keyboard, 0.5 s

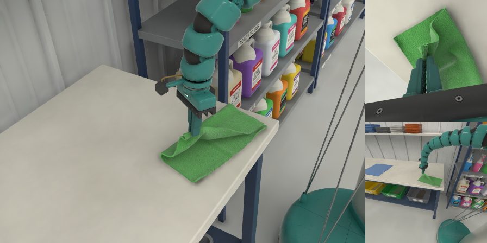R -7 659 797, -8 100 -6, -48 1 88, 4. Camera 769, -3 62 78, 100 5 0

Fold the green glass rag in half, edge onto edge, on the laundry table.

> d9 f36 s36 k2 q10 j3 x4
